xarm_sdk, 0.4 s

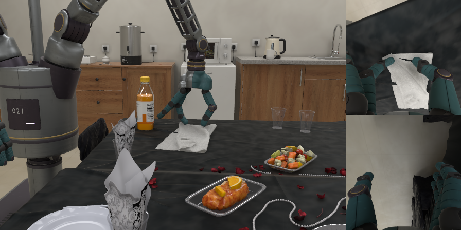R 742 126 49, 0 0 -100, 0 100 0, 202, tips 0 -119 232, 37 116 235, 0 116 235, -37 116 235. L 36 760 -8, 0 -2 -100, 30 96 -2, 60, tips 0 45 232, 37 -164 207, 0 -43 234, -37 -159 211. Camera 1581 775 364, -97 -7 -22, -8 100 0
right.set_servo_cartesian([741.7, 125.5, 48.6, -179.9, -0.1, -180.0])
right.set_gripper_position(850)
right.move_thumb(0.0, -119.0, 232.1)
right.move_index(36.8, 116.4, 234.7)
right.move_middle(0.0, 116.4, 234.7)
right.move_ring(-36.8, 116.4, 234.7)
left.set_servo_cartesian([36.4, 759.5, -8.0, -179.1, 0.0, 162.8])
left.set_gripper_position(253)
left.move_thumb(0.0, 45.2, 231.8)
left.move_index(36.8, -164.3, 206.6)
left.move_middle(0.0, -43.1, 234.5)
left.move_ring(-36.8, -159.5, 210.9)

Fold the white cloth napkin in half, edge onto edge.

right.set_servo_cartesian([741.7, 125.2, 48.5, -180.0, -0.1, -180.0])
left.set_servo_cartesian([37.2, 761.1, -11.4, -179.2, 0.0, 162.9])
left.set_gripper_position(283)
left.move_thumb(0.0, 49.6, 231.6)
left.move_index(36.9, -164.7, 206.3)
left.move_middle(0.0, -46.8, 234.4)
left.move_ring(-36.9, -165.2, 205.2)
